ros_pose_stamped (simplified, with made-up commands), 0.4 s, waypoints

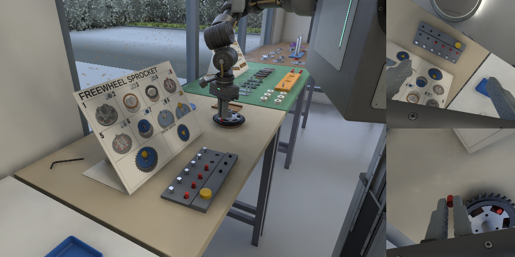R 361 -311 961, 0 0 -100, 72 -69 0, 9. L 317 16 1345, 0 0 -100, 0 100 0, 110. Base. Camera 296 588 1358, 17 -87 -45, -98 -19 0
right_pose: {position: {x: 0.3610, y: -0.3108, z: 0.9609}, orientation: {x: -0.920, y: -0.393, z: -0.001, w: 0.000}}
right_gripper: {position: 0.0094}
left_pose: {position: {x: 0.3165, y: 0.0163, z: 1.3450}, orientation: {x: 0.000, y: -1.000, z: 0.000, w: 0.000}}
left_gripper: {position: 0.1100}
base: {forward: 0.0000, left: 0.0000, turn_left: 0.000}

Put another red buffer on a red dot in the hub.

right_pose: {position: {x: 0.3587, y: -0.3782, z: 0.9499}, orientation: {x: -0.920, y: -0.393, z: -0.001, w: -0.002}}
right_gripper: {position: 0.0004}
left_pose: {position: {x: 0.3164, y: 0.0164, z: 1.3451}, orientation: {x: 0.000, y: -1.000, z: 0.000, w: 0.000}}
base: {forward: -0.0002, left: 0.0000, turn_left: 0.000}
